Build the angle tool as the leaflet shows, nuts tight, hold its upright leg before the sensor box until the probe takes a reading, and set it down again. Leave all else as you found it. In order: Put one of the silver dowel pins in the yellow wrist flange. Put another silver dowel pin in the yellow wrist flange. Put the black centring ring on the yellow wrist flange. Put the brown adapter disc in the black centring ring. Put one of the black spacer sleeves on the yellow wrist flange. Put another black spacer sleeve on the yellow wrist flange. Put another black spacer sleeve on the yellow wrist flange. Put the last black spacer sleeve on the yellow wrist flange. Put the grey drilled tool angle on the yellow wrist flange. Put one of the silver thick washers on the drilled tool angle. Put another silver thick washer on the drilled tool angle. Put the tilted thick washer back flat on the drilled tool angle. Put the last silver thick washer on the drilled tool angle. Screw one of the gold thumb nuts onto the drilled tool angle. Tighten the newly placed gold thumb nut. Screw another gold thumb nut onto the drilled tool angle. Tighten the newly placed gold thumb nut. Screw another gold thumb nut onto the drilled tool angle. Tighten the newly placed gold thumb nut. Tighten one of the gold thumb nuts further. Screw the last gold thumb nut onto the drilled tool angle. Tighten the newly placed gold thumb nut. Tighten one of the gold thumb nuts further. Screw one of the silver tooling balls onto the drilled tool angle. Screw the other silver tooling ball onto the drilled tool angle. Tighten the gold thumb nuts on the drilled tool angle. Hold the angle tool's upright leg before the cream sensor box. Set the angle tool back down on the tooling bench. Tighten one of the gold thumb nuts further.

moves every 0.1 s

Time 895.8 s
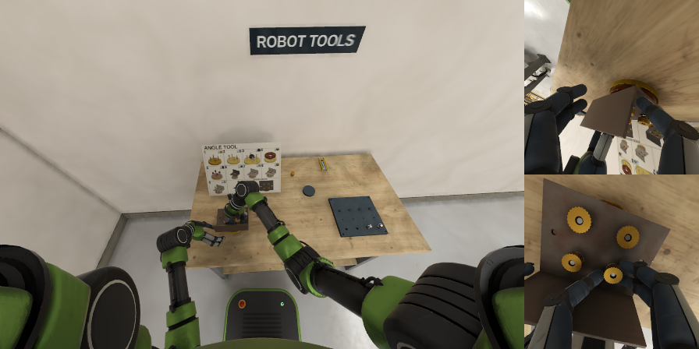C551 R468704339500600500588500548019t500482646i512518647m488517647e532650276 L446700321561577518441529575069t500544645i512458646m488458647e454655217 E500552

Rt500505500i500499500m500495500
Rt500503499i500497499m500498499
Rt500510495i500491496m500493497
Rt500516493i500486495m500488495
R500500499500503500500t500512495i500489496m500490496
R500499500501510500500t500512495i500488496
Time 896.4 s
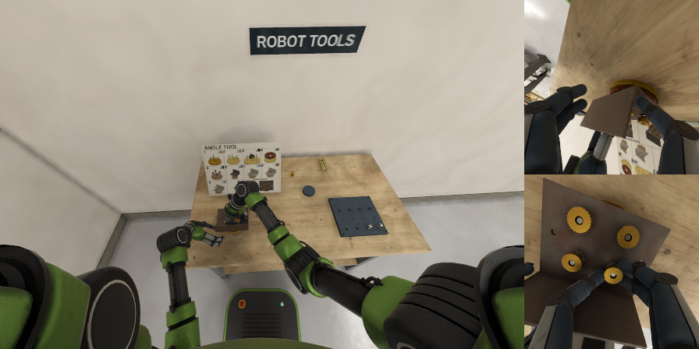C551 R468704339500600500588500548016t500484645i512518646m488516646e532650276 L446701321561577518441529575069t500544645i512458646m488458647e454655217 E500552

R500499500501520500500m500490497
R500499500500531500500
R500499501500538500500
R501499501500543500500
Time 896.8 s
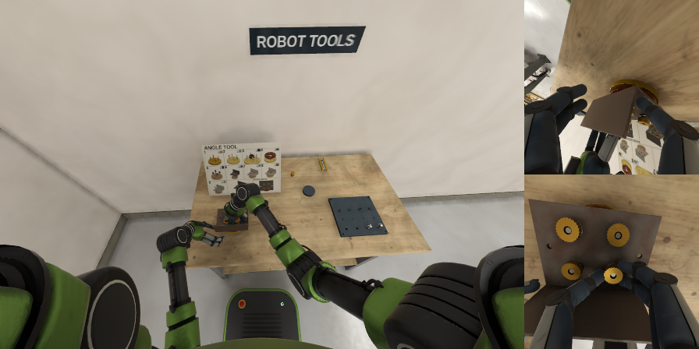C551 R468704339501600500597500522016t500484645i512517646m488516646e534652273 L446700321561577518441529575069t500544645i512458646m488458646e454655217 E500552

R501499501501541500500
R501498501501535501500
R501498500501524501500
Rt500515494i500488496m500489496
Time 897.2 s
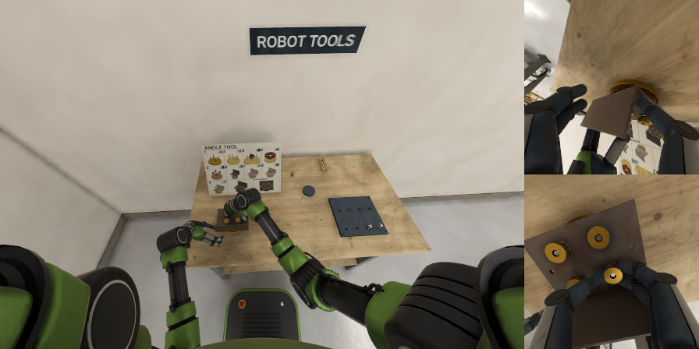C551 R468704340500600500598500482016t500483645i512517646m488516646e537654268 L446700321561577518441529575069t500544645i512458646m488458647e454655218 E500552

R501499500500506500500i500487495m500488495
Rt500518493i500485495m500487495
Rt500518492i500485494
R501498500
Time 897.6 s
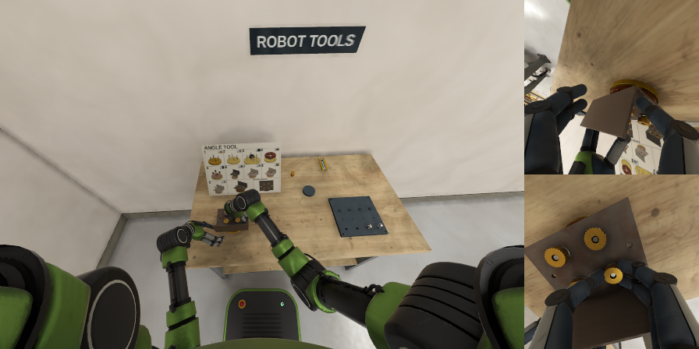C551 R468704340500600499597500477015t500484645i512517646m488515646e537654267 L446700321561577518441529575069t500544645i512458646m488458647e454655218 E500552

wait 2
Rt500509497i500492498m500493498
R501499500t500500501i500499500m500499500
Rt500498500i500501500m500501500
Rt500498500i500503500m500503500
Rt500497499i500504499m500504499
Rt500494500i500506500m500507500
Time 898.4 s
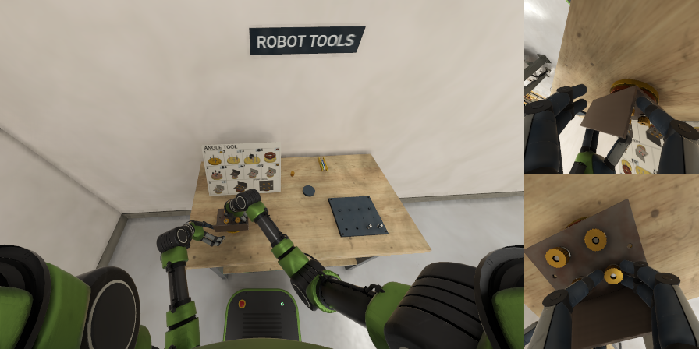C551 R468704340500600500597500477022t500481645i512520647m488519647e537654267 L446701321561577518441529575069t500544645i512458646m488458647e454655218 E500552

Ri500504500m500507500
Rm500504500
Rt500498500i500501500
hold
R501499499501494500500
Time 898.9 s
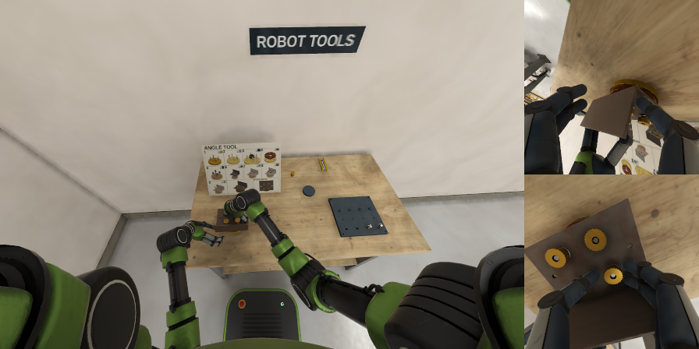C551 R468704340500600500597500477032t500475645i512524647m488525646e537654267 L446700321561577518441529575069t500544645i512458646m488458647e454655217 E500552

R501500498500485500500
R501500498500470500500
R500500498500455500500
R500499498500448500500
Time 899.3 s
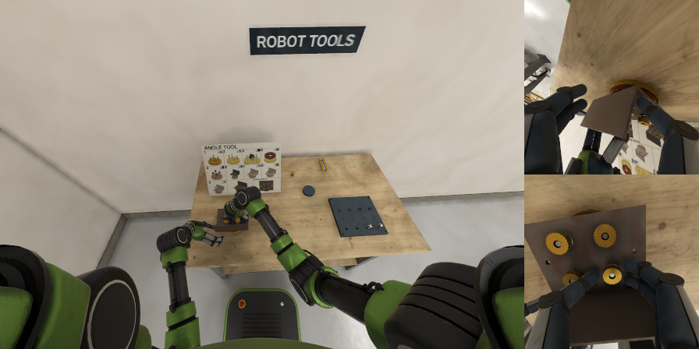C551 R468704340501600500599499510033t500475645i512524647m488525646e536653270 L446700321561577518441529575069t500544645i512458646m488458647e454655218 E500552

R499499499500451501500
R500499499500463501500
hold
hold
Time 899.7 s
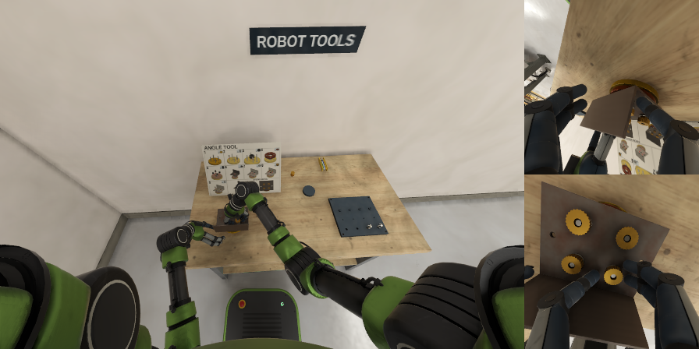C551 R468704339500600501589500546033t500475645i512524647m488525646e532650275 L446701321561577518441529575069t500544645i512458646m488458647e454655217 E500552

R501499498499497500500
hold
R500499499
hold
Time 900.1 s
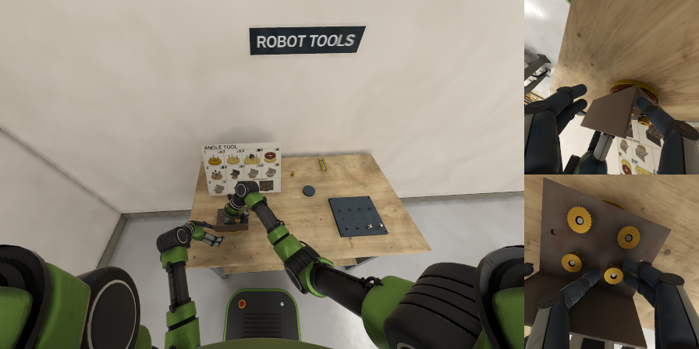C551 R468704339500600500587500549033t500475645i512524647m488525646e532650276 L446700321561577518441529575069t500544645i512458646m488458647e454655217 E500552

Rt500503500i500495500m500496500
Rt500504500
Rt500504500i500495500m500495500
Rt500504500i500495500m500495500
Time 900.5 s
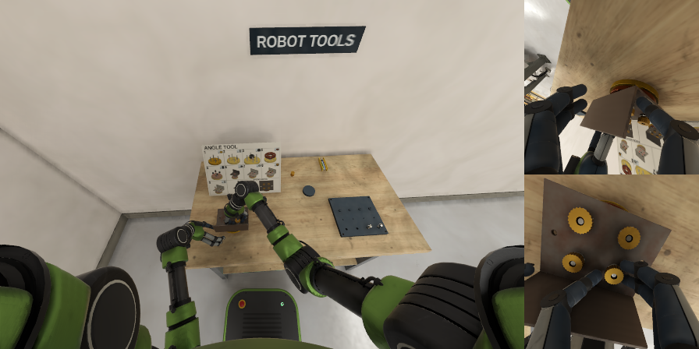C551 R468704339500600500587500548024t500479645i512520647m488520646e532650276 L446700321561577518441529575069t500544645i512458646m488458647e454655217 E500552

Rt500504500i500495500m500496500
Rt500504500i500499499m500495500
Rt500504500i500500499m500501500
Rt500499500i500498499m500499500
Rt500506498i500492498m500494498
Rt500513495i500486496m500487496
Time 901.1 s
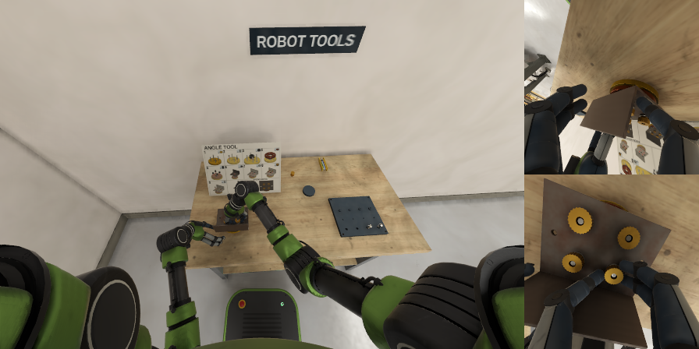C551 R468704339500600500587500548018t500483645i512518647m488518647e532650276 L446700321561577518441529575069t500544645i512458646m488458647e454655217 E500552

R501499499500501500500t500518492i500483494m500484494
R501499499500507500500
R500499499500514500500
R500499499501526500500
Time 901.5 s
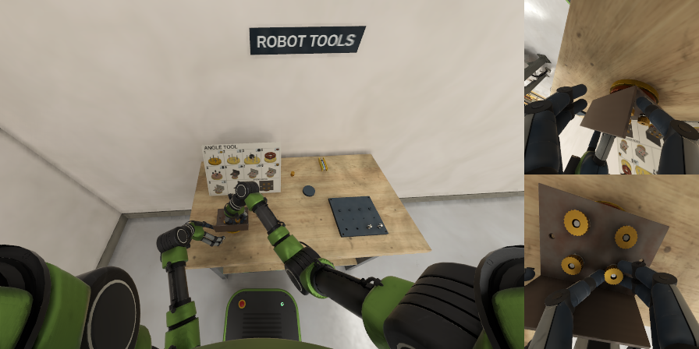C551 R468704339501600500591500541016t500484644i512517646m488516646e532650275 L446701321561577518441529575069t500544645i512458646m488458647e454655217 E500552

R500499499501535500500
R501498500501541500500i500484494
R501498500500543501500
R501498500500538501500
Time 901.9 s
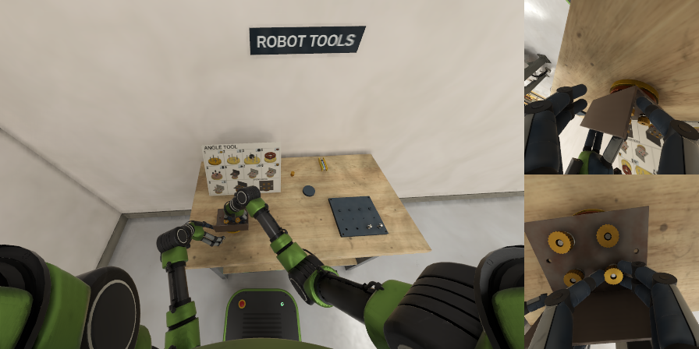C551 R468704339501600500600499499016t500484644i512517646m488516646e535653270 L446700321561577518441529575069t500544645i512458646m488458647e454655217 E500552

R500498500500530501500
R500498499501519501500
hold
R500498499501504500500
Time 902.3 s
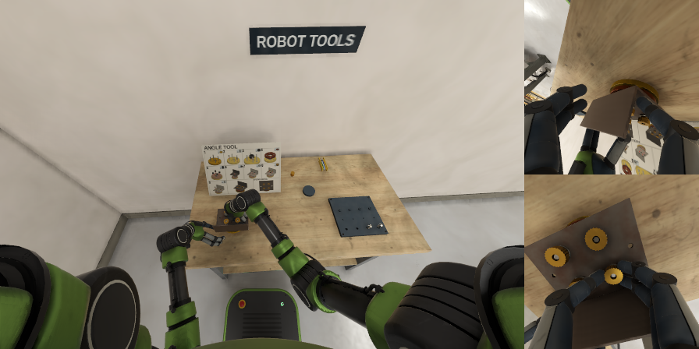C551 R468704340500600500598500478016t500484644i512517646m488516646e537654267 L446700321561578518441529575069t500544645i512458646m488458647e454655217 E500552

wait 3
Rt500513495i500488496m500489496
R501498499t500504499i500496499m500496499
Rt500499500i500501500m500501500
R501498499t500498500i500502500m500502500
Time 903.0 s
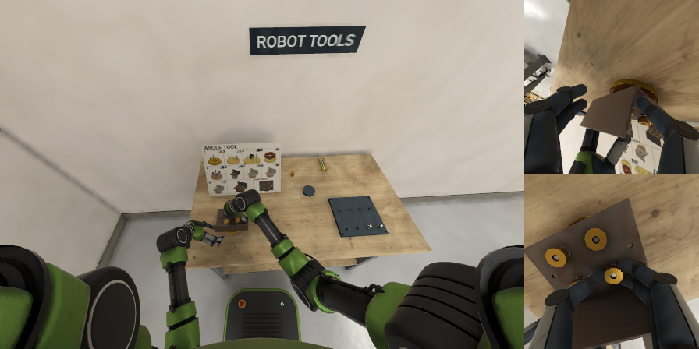C551 R468704340500600500597500478018t500483645i512518647m488517647e537654267 L446700321561578518441529575069t500544645i512458646m488458647e454655217 E500552

Rt500497500i500503500m500503500
Rt500496500i500504500m500504500
Rt500494500i500505499m500505499
Rm500504500
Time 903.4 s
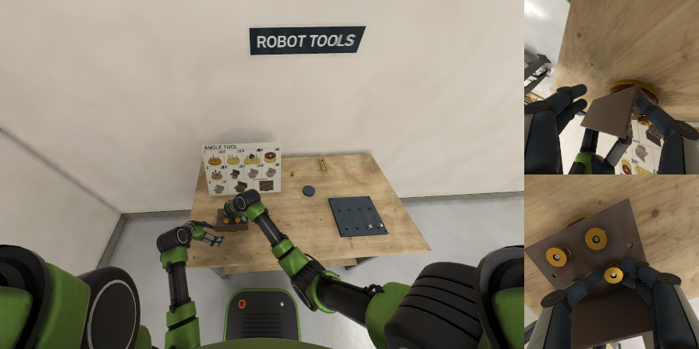C551 R468704340500600500597500478027t500478645i512522647m488522647e537654267 L446701321561577518441529575069t500544645i512458646m488458647e454655217 E500552

Ri500502500
hold
R501499499500498500500
R501499499500490500500t500499501
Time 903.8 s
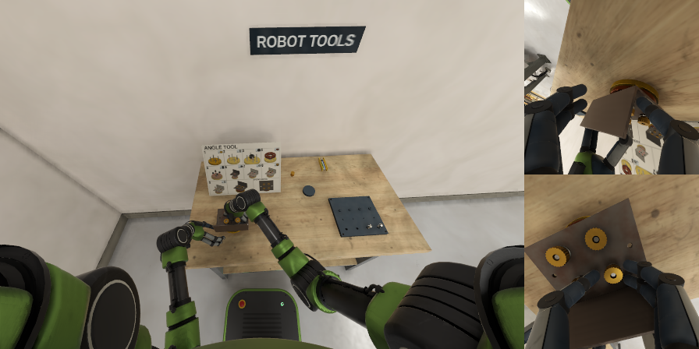C551 R468704340500600500598500478032t500475645i512524647m488524647e537654267 L446701321561577518441529575069t500544645i512458646m488458647e454655217 E500552

R501499498500478500500
R501500498500462500500
R501500497500450500500
R501499498500449501500
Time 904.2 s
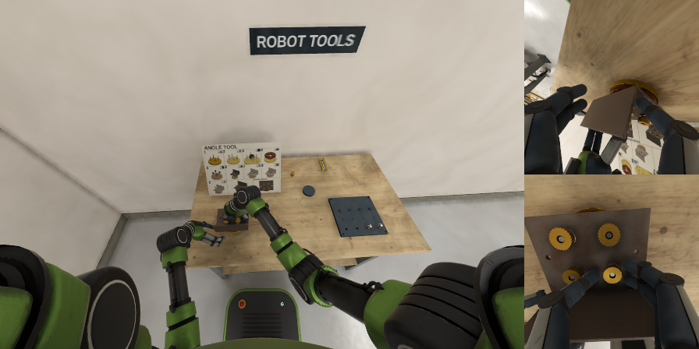C551 R468704339501600501598499518033t500474646i512524647m488524647e535653270 L446700321561578518441529575069t500544645i512458647m488458647e454655217 E500552

R501499498499456501500
R500498499499472501500
R500499499499485500500
hold
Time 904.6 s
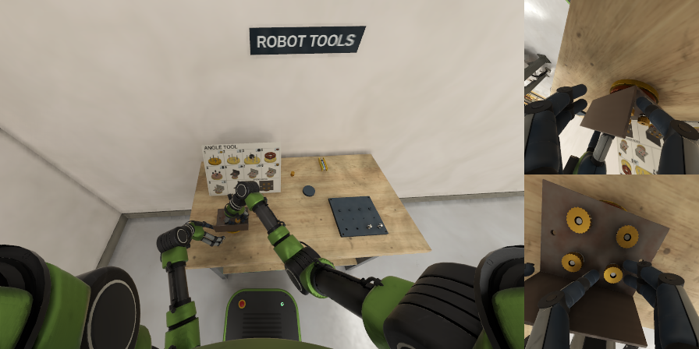C551 R468704339500600500588500548033t500474646i512524647m488524647e532650276 L446701321561577518441529575069t500544645i512458646m488458647e454655217 E500552

hold
hold
R501499499
Rt500506500i500495500m500495500
hold
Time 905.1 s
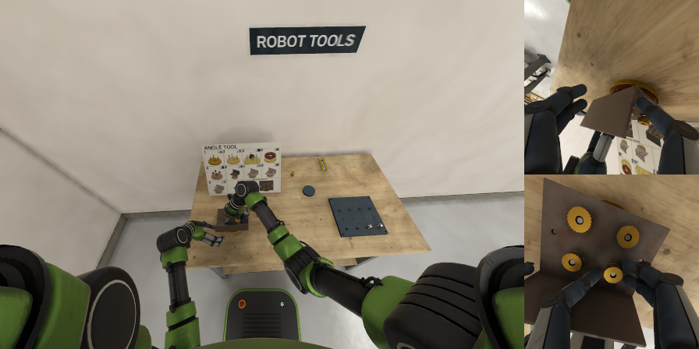C551 R468704339500600500587500548028t500477646i512522647m488522647e532650276 L446701321561577518441529575069t500544645i512458646m488458647e454655217 E500552

Rt500506500i500495500m500495500
Rt500506500i500495500m500495500
Rt500506500i500495500m500495500
Rt500501500i500499500m500495500
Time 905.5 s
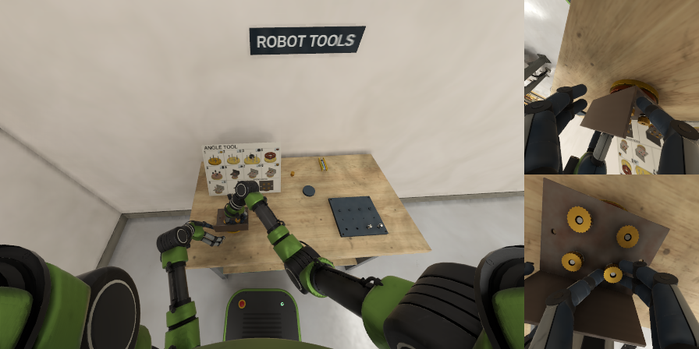C551 R468704339500600500588500548019t500482646i512519647m488517647e532650276 L446700321561577518441529575069t500544645i512458646m488458647e454655217 E500552

R500499499500504500500t500503499i500498499m500499500
R500499499500510500500t500510496i500492497m500494497
R500499500500520500500t500517492i500487495m500489495
R500499500501530500500t500521491i500483494m500485494
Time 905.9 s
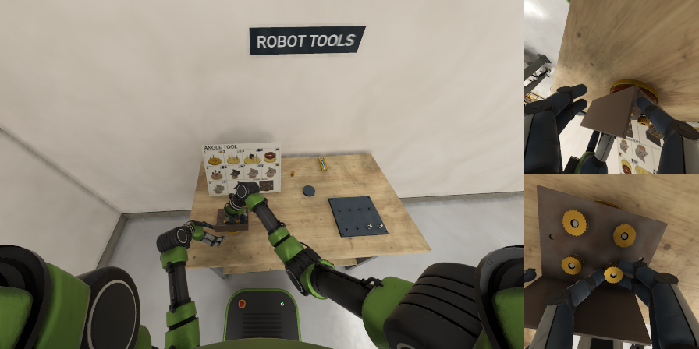C551 R468704339501600499593500537016t500484645i512518647m488516646e533651275 L446701321561577518441529575069t500544645i512458646m488458647e454655217 E500552

R500499500501538500500
R500499500501543500500t500519491
R501499500501541501500
R501499500500535501500
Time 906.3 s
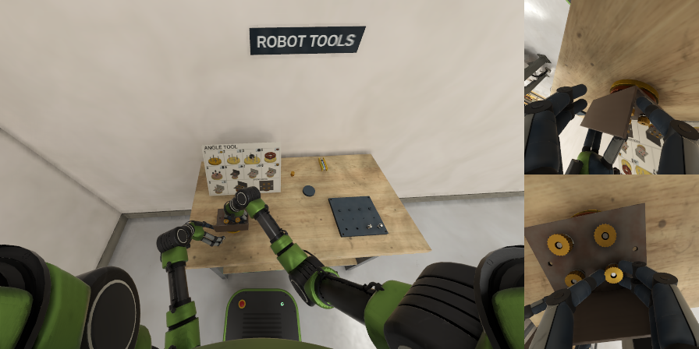C551 R468704339501600500600499494015t500484645i512518647m488515646e536653269 L446700321561577518441529575069t500544645i512458646m488458647e454655217 E500552

R501499500501524501500
R501499500500514500500
hold
hold
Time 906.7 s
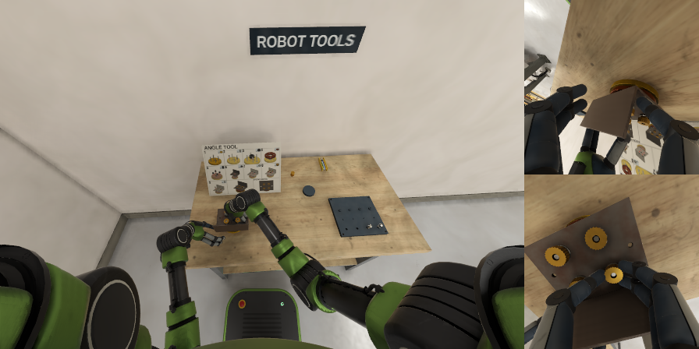C551 R468704340500600499597499478015t500484645i512518647m488515646e537654267 L446700321561577518441529575069t500544645i512458646m488458647e454655217 E500552

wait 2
Rt500514494i500488496m500490496
Rt500505499i500496499m500496499
Rt500499500i500501500m500501500
Rt500498500i500502500m500502500
R502500500t500497500i500503500m500503500
Rt500497500i500504500m500504500
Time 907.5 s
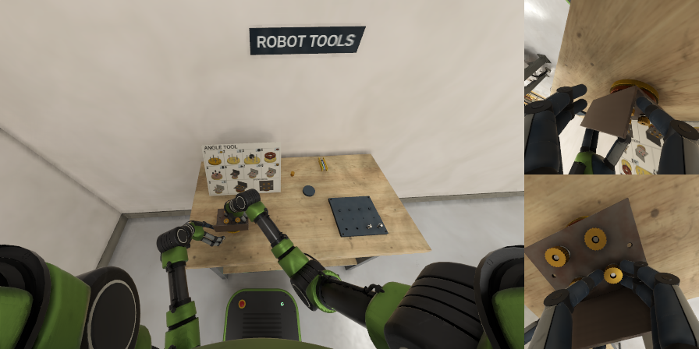C551 R468704340501600500597499477021t500481645i512520647m488518647e537654267 L446701321561577518441529575069t500544645i512458646m488458647e454655218 E500552

Rt500493500i500506500m500507500
Ri500503500
Rt500496500
Rm500501500
R500499499500498500500
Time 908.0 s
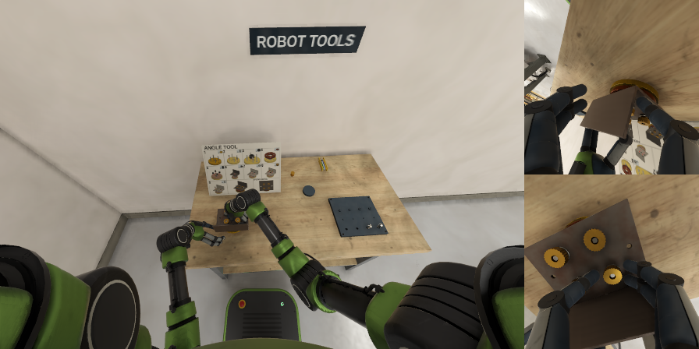C551 R468704340500600500597499477033t500474646i512524647m488525647e537654267 L446700321561577518441529575069t500544645i512458646m488458647e454655217 E500552

R500499499500490500500
R500499498500478500500
R501500498500462500500
R501500498500450501500
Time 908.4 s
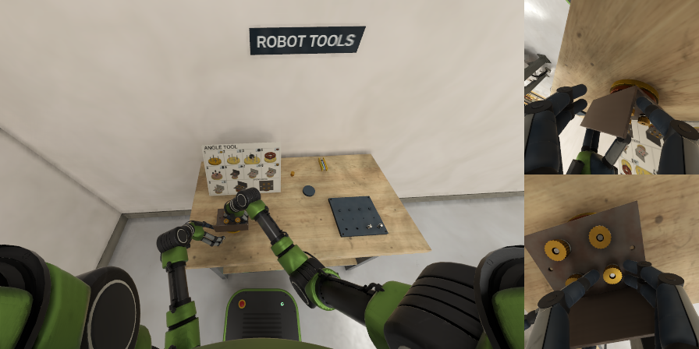C551 R468704339501600500600499496033t500474646i512524647m488524647e536653269 L446700321561577518441529575069t500544645i512458646m488458647e454655217 E500552

R500499499500449501500
R500499498500456501500
R500498498500471501500
hold
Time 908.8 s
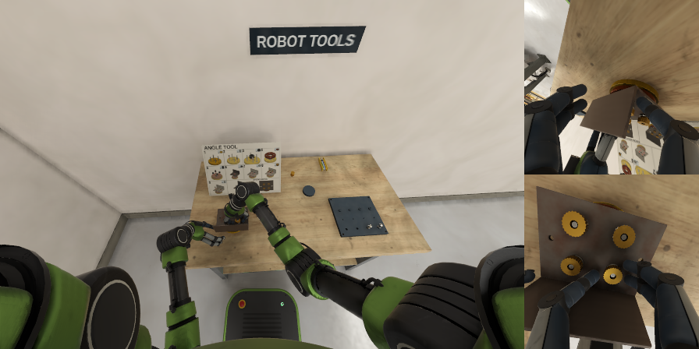C551 R468704339500600501590500544033t500474646i512524647m488524647e533650275 L446701321561577518441529575069t500544645i512458646m488458647e454655217 E500552

hold
hold
hold
hold
Rt500505500i500494500m500495500
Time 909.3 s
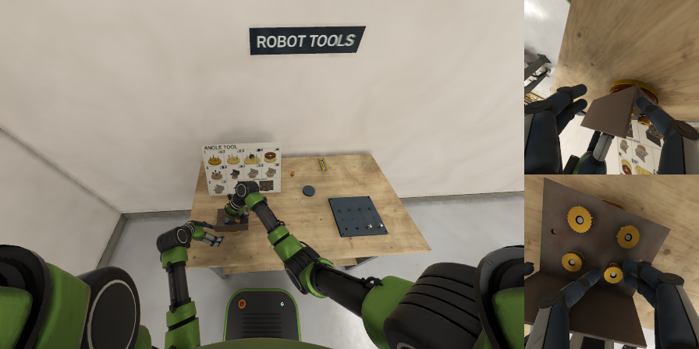C551 R468704339500600500587500549033t500474646i512524647m488524647e532650276 L446700321561577518441529575069t500544645i512458646m488458647e454655217 E500552

hold
Rt500505500i500494500m500495500
Rt500505500i500494500m500495500
Rt500505500i500499499m500495500
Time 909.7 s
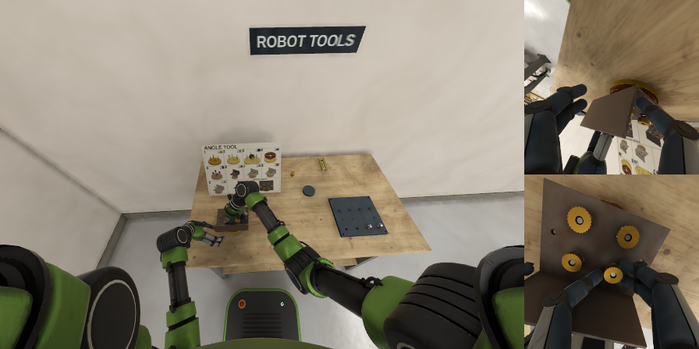C551 R468704339500600500588500548023t500480646i512519647m488519647e532650276 L446701321561577518441529575069t500544645i512458646m488458647e454655217 E500552

Rt500505500m500495500
Rt500500499i500500499m500498500
Rt500507497i500491498m500495498
Rt500513494i500486496m500490496
Rt500514495m500490496
R500499499500504500500
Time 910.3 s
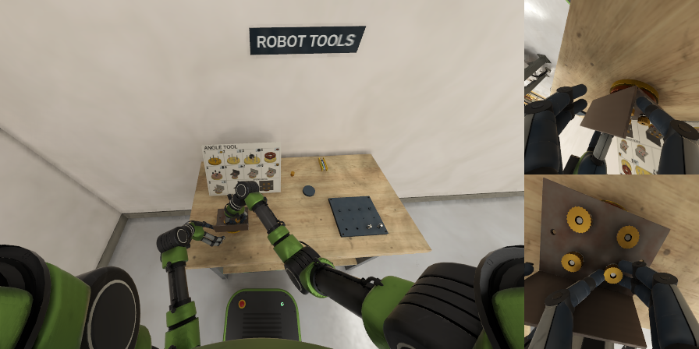C551 R468704339500600500588500548016t500483645i512518647m488516646e532650276 L446701321561577518441529575069t500544645i512458646m488458647e454655217 E500552

R500499499500510500500t500513495
R500499500500520500500t500513495i500487496m500490496
R500499500500530500500
R500499500500538500500t500514494m500489496
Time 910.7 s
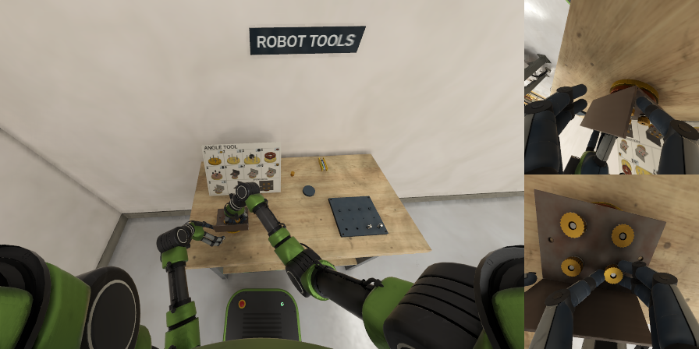C551 R468704339500600500594500533016t500484645i512517647m488516646e533651274 L446700321561577518441529575069t500544645i512458646m488458647e454655217 E500552

R501499500500543500500
R501499500501541500500i500486495
R501499500501535501500t500515494
R501499500501524501500t500517493i500485494m500487495
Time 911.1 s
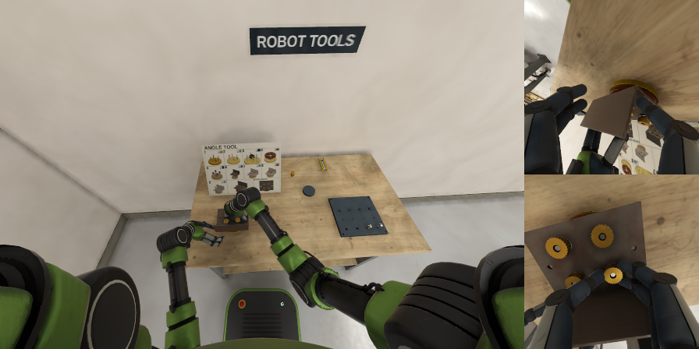C551 R468704339501600500599499489016t500484645i512517647m488515646e536654268 L446700321561577518441529575069t500544645i512458646m488458647e454655217 E500552

Rt500518492i500484494
R501499500500506500500
hold
hold
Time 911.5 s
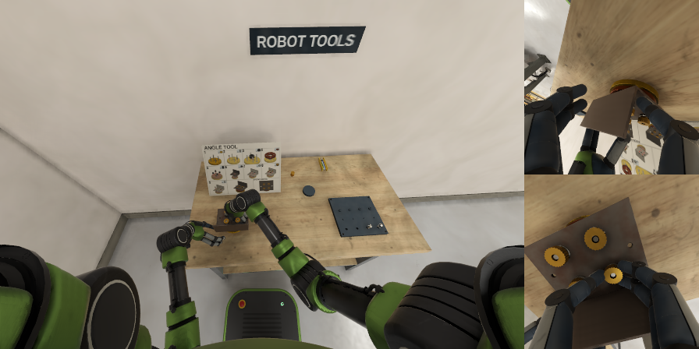C551 R468704340500600500597500478015t500484645i512517647m488515646e537654267 L446700321561577518441529575069t500544645i512458646m488458647e454655218 E500552

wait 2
Rt500509497i500492498m500493498
Rt500501500i500499500m500499500
Rt500499500i500501500m500501500
R501500500t500497500i500503500m500503500
Rt500497499i500504499m500504499
Rt500494500i500506500m500507500
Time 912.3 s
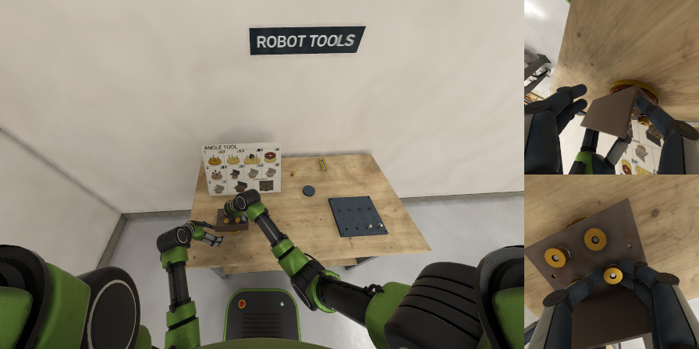C551 R468704340500600500597500477022t500480645i512520647m488519646e537654267 L446701321561577518441529575069t500544645i512458646m488458647e454655218 E500552

Rm500507500
Ri500503500m500505500
Rt500498500i500501500m500502500
hold
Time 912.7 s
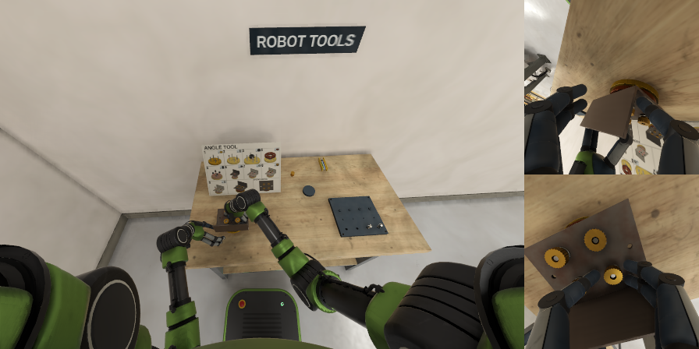C551 R468704340500600500597500477032t500475645i512525647m488525646e537654267 L446700321561577518441529575069t500544645i512458646m488458647e454655217 E500552

R500499499500495500500
R501499499500485500500
R501499498500470500500
R501500498500454500500
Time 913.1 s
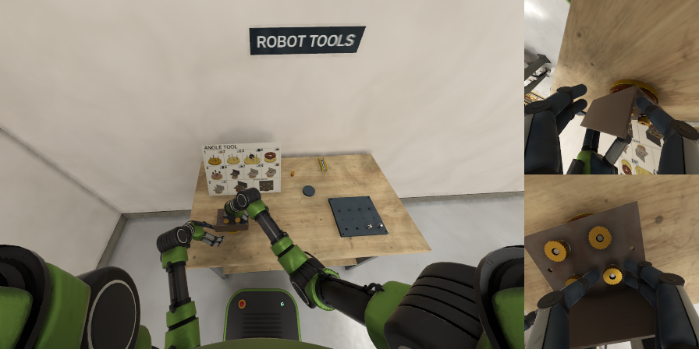C551 R468704340501600500600499496033t500475645i512525647m488525646e536654268 L446700321561577518441529575069t500544645i512458647m488458647e454655218 E500552

R500499498500448501500
R500499499500451501500
R500499499500464501500
R500499499500479501500
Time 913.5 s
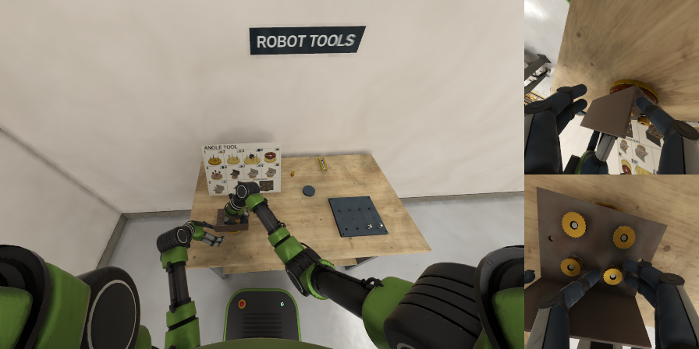C551 R468704339500600501590500544033t500475645i512525647m488525646e533651275 L446701321561577518441529575069t500544645i512458646m488458647e454655217 E500552

hold
R500499499499497500500
hold
hold
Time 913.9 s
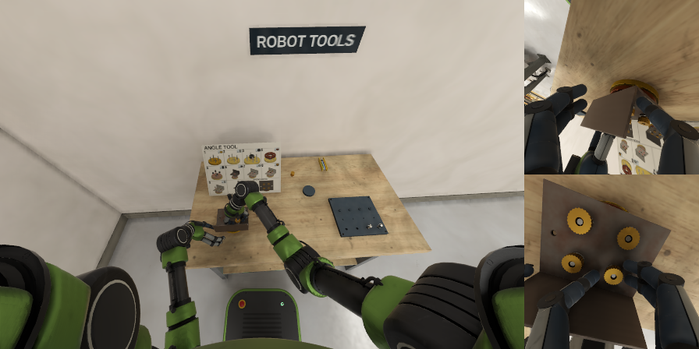C551 R468704339500600500588500548033t500475645i512525647m488525646e532650276 L446700321561577518441529575069t500544645i512458646m488458647e454655217 E500552

R501499499
Rt500503501i500495500m500496501
Rt500504501
Rt500504500i500494500m500495500
Rt500506500i500494500m500494500
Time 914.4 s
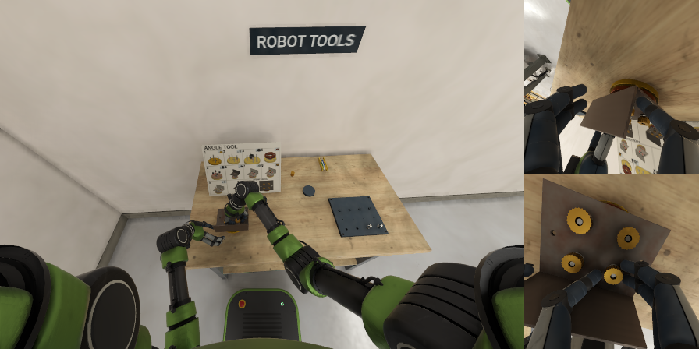C551 R468704339500600500588500548025t500478646i512520647m488521647e532650276 L446700321561577518441529575069t500544645i512458646m488458647e454655217 E500552

Rt500506500i500494500m500494500
Rt500505500i500499500m500494500
Rt500501499i500498499m500498499
Rt500508496i500492497m500494497
Rt500514494i500487495m500489495
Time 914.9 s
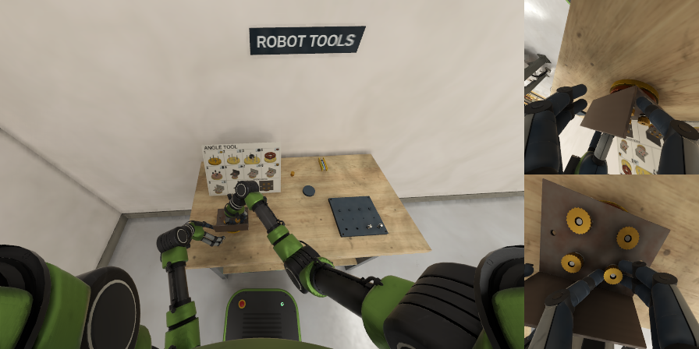C551 R468704339500600500588500548019t500482646i512518647m488517647e532650276 L446700321561577518441529575069t500544645i512458646m488458647e454655217 E500552

hold
R500499499501501500500t500513495
R500499499501506500500t500514495i500488496m500489497
R500499499500514500500
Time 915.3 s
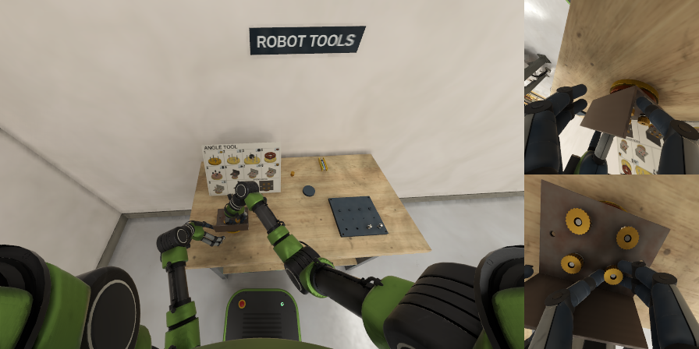C551 R468705339500600500588500547016t500483645i512517646m488516646e532650276 L446700321561577518441529575069t500544645i512458646m488458647e454655217 E500552

R501499500500525500500i500487495m500489496
R501499500500535500500t500514494m500488495
R501500500500542500500i500486495
R500499500501543501500t500515494
